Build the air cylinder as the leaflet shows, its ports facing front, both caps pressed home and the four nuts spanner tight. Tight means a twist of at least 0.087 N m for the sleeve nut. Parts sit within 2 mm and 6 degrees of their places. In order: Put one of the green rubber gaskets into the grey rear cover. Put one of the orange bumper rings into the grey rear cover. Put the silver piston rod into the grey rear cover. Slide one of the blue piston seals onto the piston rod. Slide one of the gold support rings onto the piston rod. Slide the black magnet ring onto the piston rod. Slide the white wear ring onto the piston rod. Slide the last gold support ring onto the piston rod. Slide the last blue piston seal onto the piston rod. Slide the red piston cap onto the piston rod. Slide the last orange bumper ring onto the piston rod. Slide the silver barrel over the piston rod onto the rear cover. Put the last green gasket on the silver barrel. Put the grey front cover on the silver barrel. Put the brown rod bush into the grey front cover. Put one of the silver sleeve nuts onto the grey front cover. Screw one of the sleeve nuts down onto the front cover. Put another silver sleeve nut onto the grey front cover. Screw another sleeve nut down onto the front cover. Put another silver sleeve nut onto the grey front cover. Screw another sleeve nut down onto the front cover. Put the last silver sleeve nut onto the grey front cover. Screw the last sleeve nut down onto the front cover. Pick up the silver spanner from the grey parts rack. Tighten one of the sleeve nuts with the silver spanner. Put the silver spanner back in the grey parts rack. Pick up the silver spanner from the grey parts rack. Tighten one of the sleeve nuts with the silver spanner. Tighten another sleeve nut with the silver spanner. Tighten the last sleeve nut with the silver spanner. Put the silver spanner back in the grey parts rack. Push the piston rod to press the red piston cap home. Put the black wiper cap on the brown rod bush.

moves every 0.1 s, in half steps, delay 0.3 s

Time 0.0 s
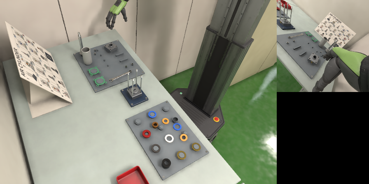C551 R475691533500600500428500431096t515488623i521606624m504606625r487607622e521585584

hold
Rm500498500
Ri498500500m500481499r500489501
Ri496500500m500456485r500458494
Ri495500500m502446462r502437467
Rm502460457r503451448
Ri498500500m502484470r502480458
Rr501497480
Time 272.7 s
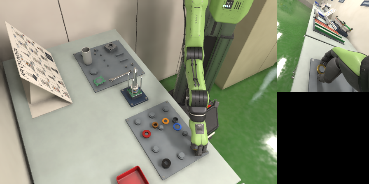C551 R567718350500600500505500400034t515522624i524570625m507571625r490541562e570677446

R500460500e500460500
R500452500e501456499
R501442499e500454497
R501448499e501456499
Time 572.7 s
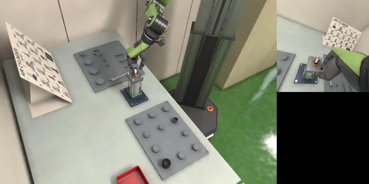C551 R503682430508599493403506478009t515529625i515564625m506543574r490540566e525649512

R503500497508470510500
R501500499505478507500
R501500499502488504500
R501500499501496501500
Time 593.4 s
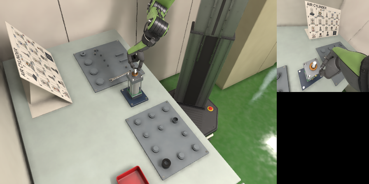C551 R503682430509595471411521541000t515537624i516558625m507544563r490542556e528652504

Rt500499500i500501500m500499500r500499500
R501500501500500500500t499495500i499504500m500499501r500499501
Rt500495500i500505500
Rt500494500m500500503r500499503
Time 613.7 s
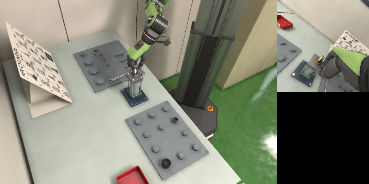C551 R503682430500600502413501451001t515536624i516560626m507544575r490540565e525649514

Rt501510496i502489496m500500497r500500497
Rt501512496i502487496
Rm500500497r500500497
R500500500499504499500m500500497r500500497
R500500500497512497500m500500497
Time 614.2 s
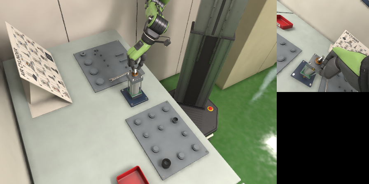C551 R502682430500600502413501451000t515537624i516558625m507544572r490541563e525649514

R500500500495522493500m500500497r500501497
R499500501492530490500
R499500501491536489500t502512496m500500497r500501497
R500500503491538489500
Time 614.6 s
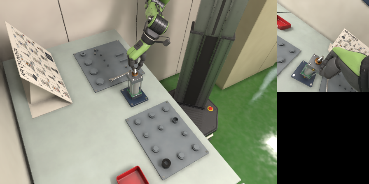C551 R502682430503600500409503458000t515537624i516557625m507544569r490541560e525649513

R500500503491538489500m500500497r500501498
R500500503491536492500
R500500503491536492500m500500497r500501499
R500500503491538492500
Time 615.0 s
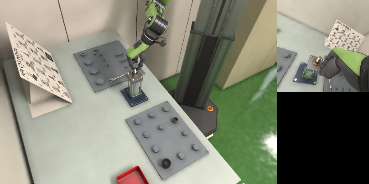C551 R502682430509599492402508483000t515537624i516557625m507544566r490542557e526650511

R501502501491538492500
R501502501491538492500
R501500501493538493500
R501500501493538493500
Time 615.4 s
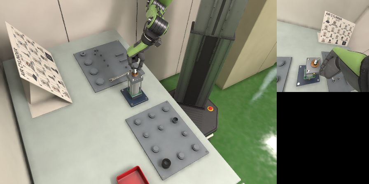C551 R502682430512598482401514509000t515539624i516556625m507544563r490543556e527651509

R503500503493538493500
R503500503493540493500
R501500501494536495500
R501500501496528496500
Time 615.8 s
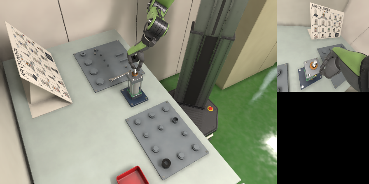C551 R503682430510596473408520535000t514541623i517555625m507544563r490543556e528652506

R503500500497518497500t501504499i501495499m500500501
Rt500499500i500501500r500500501
Rt500497500i499503500m500500502r500499502
Rt500495500i499504499
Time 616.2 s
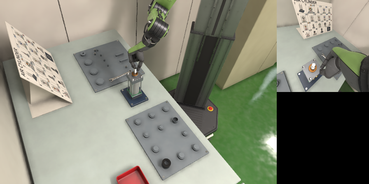C551 R503682430507594468418524552000t514540623i517555625m507544563r490543556e529652503

Rt500494500i499504500m500499502
Rt501495501m500499503r500499503
Rt501496501i500503501m499499505r500499505
Rm499500506r500499505
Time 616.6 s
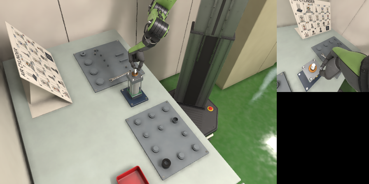C551 R503682430507594467419524553001t514535623i516559624m507544565r490542558e529652503

R500500500501496501500t500498500m500500505r500499505
R500498500501488501500i499501500m500501504
R499498499504476504500t500499500
R499498499506468505500
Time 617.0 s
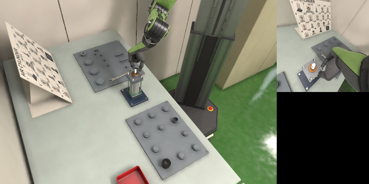C551 R503683430507594468418524552006t515532624i516562625m506543572r490541564e529652503

R499500499507462507500m500500501
R500500497507462507500
R500500497507462507500
R500498497507462507500
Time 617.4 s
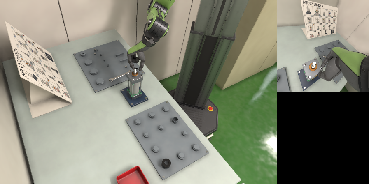C551 R503682430511596473408520534008t515531624i515563625m506544574r490540565e528652506

R501498499509462508500
R501500499509462508500
R501500496509462508500
R501498496509462508500r500500501
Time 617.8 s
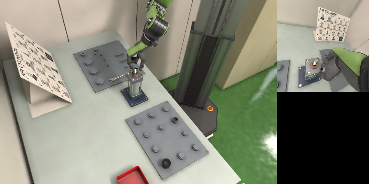C551 R503682430512598483401514509008t515531624i515563625m506544574r490540565e526651509

R503498494508462510500
R501500493508462510500
R501502496509464511500
R501500499509464511500
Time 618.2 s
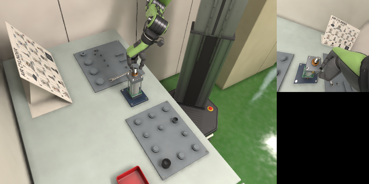C551 R503682430509599492402508482008t515531624i515563625m506544574r490540566e526650511

R503500500508468510500
R503500500506474508500
R503500497506482505500
R501500499503492503500
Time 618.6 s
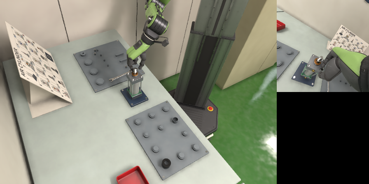C551 R502682430503600500409502458008t515531624i515563625m506544574r490540566e525649513

R501500499
hold
hold
Rt500504500i500495500
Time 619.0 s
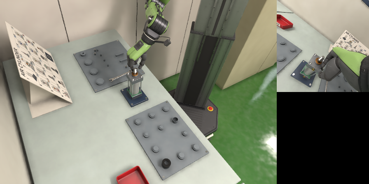C551 R502682430500600503413501451008t515531624i515563625m506544574r490540566e525649514

hold
Ri500495500
Rt500503500i501494500
Rt500503501i500499500
Rt500503500
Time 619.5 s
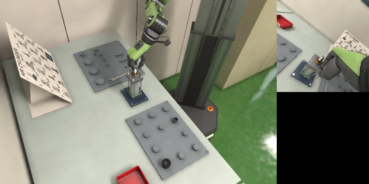C551 R503682430500600503413501451002t515534624i516559626m506544574r490540566e525649514

Rt501501499i501494498
Rt501505498i502489497m500500498r500500498
Rt501510496i503484495m500500497r500500497
Rt501511496i502484494m500500497
R501500501499504499500i502485495m500500497r500500497
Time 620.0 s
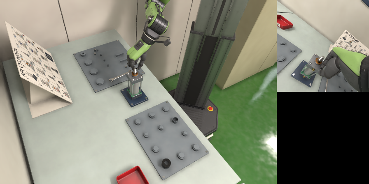C551 R503682430500600502413501451000t515536624i516558626m506544574r490540566e525649514

R501500501497512497500t501511496m500500497r500500497
R501500501495522493500m500500497
R500500503492530490500m500500497r500501497
R500500503491536489500
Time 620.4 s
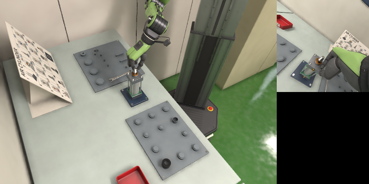C551 R502682430501600502412501453000t515536624i516556626m506544570r490540562e525649514

R502500504491538489500t502510497m500500497r500501497
R502500504491538489500
R502500504491538489500m500500497r500501498
R502500504491538492500r500501498
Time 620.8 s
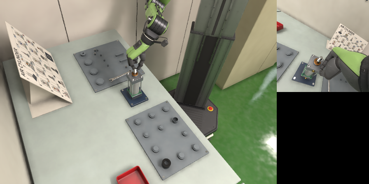C551 R502682430507600495404506473000t514538623i516555626m506544567r490541559e526650512

R502500504491538492500m500501498
R502500504491538492500r500501499
R503500503491538492500
R504500504493538493500
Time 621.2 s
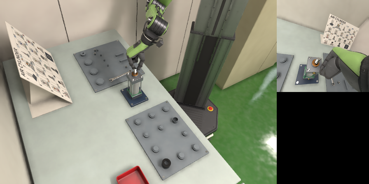C551 R502682430511598486401511499000t514539623i516553625m506544564r490542556e526650509

R504500504493538493500
R504500504493540493500
R504500501493540493500t504508497
R504502501494536495500t502508497i502487495
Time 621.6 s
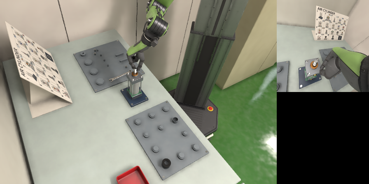C551 R502682430512597477404517522000t514540623i516553625m506545563r490543556e527651507

R504500501496528496500
R503502500497518497500t500504499i501494498
R504502498t499499500i500501500m500500501
Rt500498500i500502500
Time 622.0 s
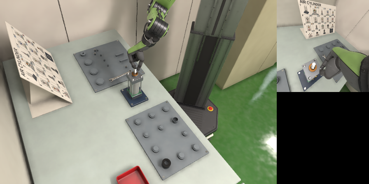C551 R503682430508595469415523548000t515540623i516553625m506545563r490543556e529652504

Rt500496500i500504499r500499501
Rt500494500i499506499m500499501r500499502
R500502497500502500500t500495501i499507499m500499505r500499505
Rt500496501i499504500m500499507r500499505
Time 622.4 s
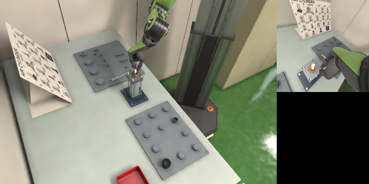C551 R503682430507594467418524553000t514538623i516557626m507545564r490543556e529652503

R500498500500500500500m500499507r500499506
R500498500501494501500m500500505r500499505
R499500501503486503500t501499501r500499504
R499500499504478504500
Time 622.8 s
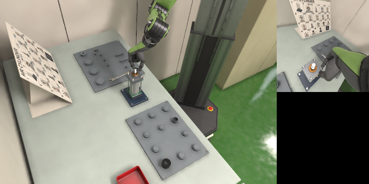C551 R503683430507594467419524553007t514532624i515563625m507544570r490541561e529653503

R500498497506468505500
R500498497506462505500
R500500497507462507500m500500501
R499500499507462507500
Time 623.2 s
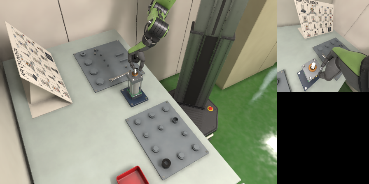C551 R503682430509595470413522543008t515531624i515563625m507544574r490540566e528652505

R500498497509462508500
R500500497509462508500
R500500497509462508500
R501500496509462508500
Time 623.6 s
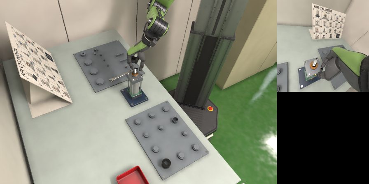C551 R503682430512597479403516518008t515531625i515563625m507544574r490540566e527651508

R501500496509462508500
R503500494508462510500
R503500494508462510500
R503500497509464511500
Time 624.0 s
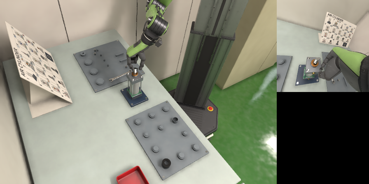C551 R502682431511599489401510492008t515531625i515564625m507544575r490540566e526650510

R501500499509464511500
R503500500508468510500
R504500498506474508500
R503500497506482505500
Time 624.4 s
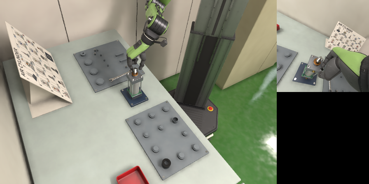C551 R502682430505600498406504466008t515531625i515563625m507544574r490540566e525649513

R501500499503492503500
hold
hold
Rt500506500i501496501
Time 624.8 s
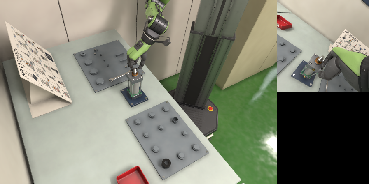C551 R503682430500600503413501451008t515531625i515563625m507544574r490540566e525649514

hold
Rt500506500i501495500
Rt500505500i501493500
Rt500501500i500495500
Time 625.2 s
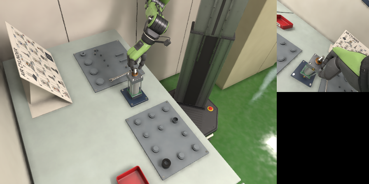C551 R503682430500600503413501451003t515535625i516561626m507544574r490540566e525649514

Rt500506498i500493498m500500499
Rt501512496i502488495m500500497r500500497
Rt501515495i503485494
R500500500499504499500m500500497r500500497
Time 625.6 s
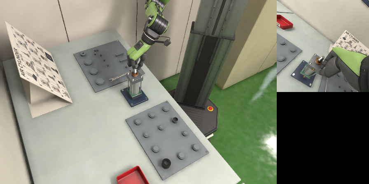C551 R503682430500600503413501451000t515538625i516556626m507544574r490540566e525649514

R500500500496512496500i502487495m500500497r500500497
R499500501495522493500m500500497
R499500501492530490500m500500497r500500497
R499500501491536489500
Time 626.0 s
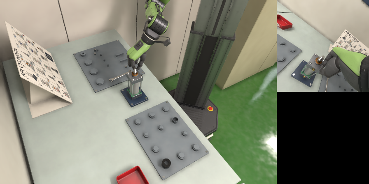C551 R502682430501600501411502454000t515540624i517554626m507544570r490540562e525649514

R500500503491538489500t503514495m500500497r500501497
R500500503491536489500
R500500503491536492500t505513495m500500497r500501498
R499500504491538492500t503512496m500500497r500501499
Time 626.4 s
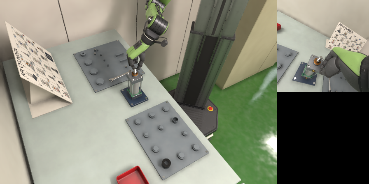C551 R503682430508599494403506476000t513540624i517554626m507544567r490541559e526650512

R500500503491538492500m500501498r500501499
R500500503491538492500r500501499
R500500503493538493500m500501499r500501499
R502500504493538493500
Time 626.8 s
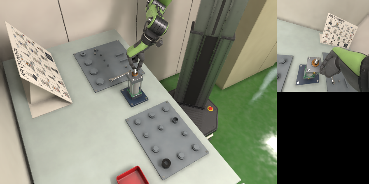C551 R503682430512598484401512502000t513541624i517554625m507544563r490542557e526650509

R503500503493538493500
R503500503493538493500
R503500503493538493500
R503502503494536495500
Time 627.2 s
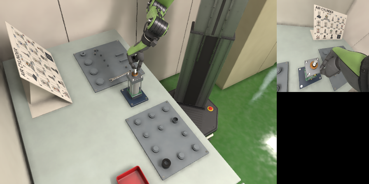C551 R503682430511596475406518529000t512541624i518553625m507545563r490543556e527651506

R504502501496528496500
R503500500497518497500t502506498i500494498
Rt501500500i500499500
R503502500500502500500t500498500i500501500
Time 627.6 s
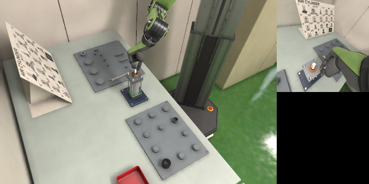C551 R503682430508595468417523550000t511542624i518554625m507546563r490543556e529652503

Rt501498500i500502500
Rt502493500i499506499m500499503r500499502
Rt503492500i498507499m500499506r500498506
R501502499m499500506r500498508
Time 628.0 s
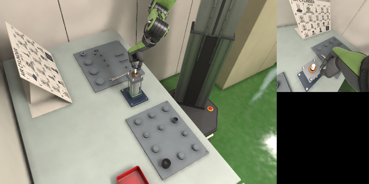C551 R503682430507594467419524553000t511539624i517556626m507546563r490543556e529652503

Rt502497500i499503500m499500506
R500498500501496501500m500500502r500499504
R500498500501486501500m500500502
R499498499503476503500m500500502r500500502
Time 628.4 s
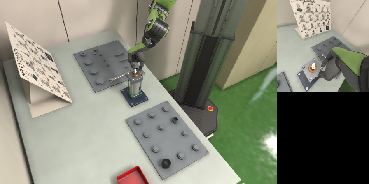C551 R503683430507594468419524553008t514531624i516563625m506545570r490541563e529653503

R499498499506468505500
R499498499507464507500m500500502
R500500497507462507500
R500500497507462507500m500499501
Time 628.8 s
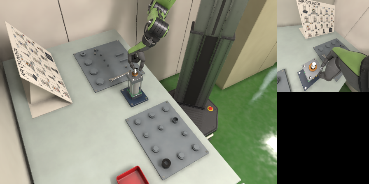C551 R503682430510595471411521540008t514531624i516563625m506544572r490540566e528652505

R500500497509462508500m500499501
R500500497509462508500
R500500497509462508500
R501500496509462508500
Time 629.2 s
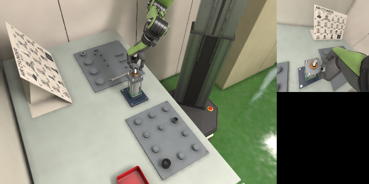C551 R503682430512597480402515515007t514531624i516563625m506544574r490540566e527651508

R503500494509462508500
R503498494508462510500
R502498491508462510500
R502500491508462510500
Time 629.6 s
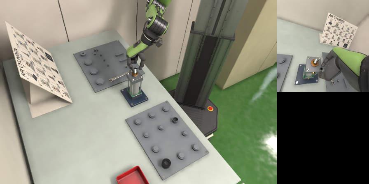C551 R502682431510599490401509489008t514531624i516564625m507544574r490540566e526650510

R503502494509464511500
R503500500508468510500
R503500500506474508500
R503500500505482507500
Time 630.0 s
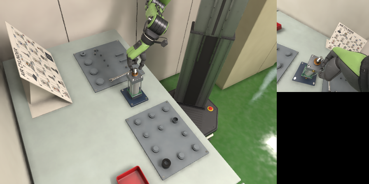C551 R502682430504600499407504463007t514531624i516564625m506543574r490540566e525649513

hold
hold
Rt501503501i500498501
Ri500497501
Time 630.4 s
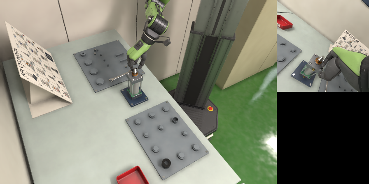C551 R502682430500600502413501451007t514531624i515564625m506543574r490540566e525649514

Rt500504500i500495500
Rt500506500i501493500
Ri501494500
R500500500500500500500t500503500i500499500
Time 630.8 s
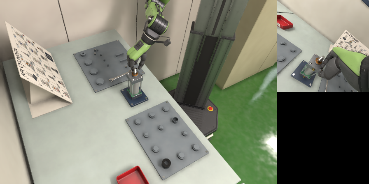C551 R502682430500600502413501451003t515534625i515561626m506543574r490540566e525649514

R500500500t501505498i501493498r500500499
Rt501511496i502487496m500500497r500500497
R500500500500502500500t501514495i502484494
R500500500497508497500i502486495m500500497r500500497
R500500500497516495500m500500497r500500497
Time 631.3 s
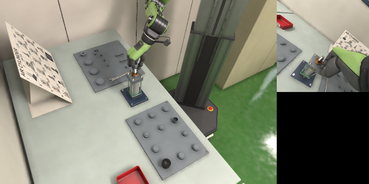C551 R502682430500600502413501451000t515538624i516556626m506543574r490540565e525649514

R500500503494526492500t502514495m500500497
R500500503492534490500m500500497r500500497
R500500503491536489500
R500500503491538489500t503512496m500500497r500501497
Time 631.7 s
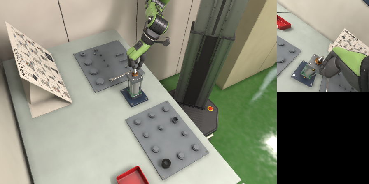C551 R502682430503600500409503458000t514539624i516554626m506544570r490541561e525649513

R499500504490538491500
R500500503491534492500m500500497r500501498
R500500503496522496500
hold
